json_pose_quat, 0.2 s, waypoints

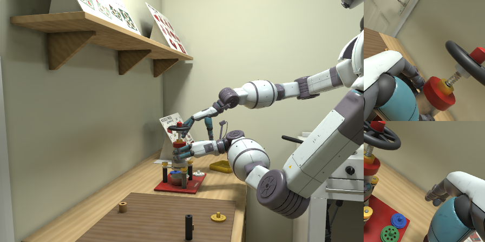R 757 -315 195, 17 4 -98, 96 22 17, 119, tips 21 -14 152, 30 130 154, 6 130 154. L 774 -130 155, 90 -26 -35, -28 -96 0, 42, tips 20 -26 153, 30 -88 155, 6 -89 154. Base. Camera 281 1089 457, 37 -92 -12, -93 -37 -1
{"right": {"position": [0.757, -0.315, 0.195], "rotation": [0.055, 0.622, 0.778, 0.068], "gripper": 0.119, "thumb": [0.021, -0.014, 0.152], "index": [0.030, 0.130, 0.154], "middle": [0.006, 0.130, 0.154]}, "left": {"position": [0.774, -0.130, 0.155], "rotation": [0.082, 0.812, -0.115, 0.566], "gripper": 0.042, "thumb": [0.020, -0.026, 0.153], "index": [0.030, -0.088, 0.155], "middle": [0.006, -0.089, 0.154]}, "base": [0.000, 0.000, 0.000]}

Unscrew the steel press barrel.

{"right": {"position": [0.756, -0.314, 0.195], "thumb": [0.021, -0.013, 0.152]}, "left": {"position": [0.773, -0.131, 0.159], "rotation": [0.039, 0.816, -0.054, 0.574], "gripper": 0.027, "thumb": [0.027, -0.061, 0.143], "index": [0.030, -0.064, 0.148], "middle": [0.007, -0.078, 0.151]}}
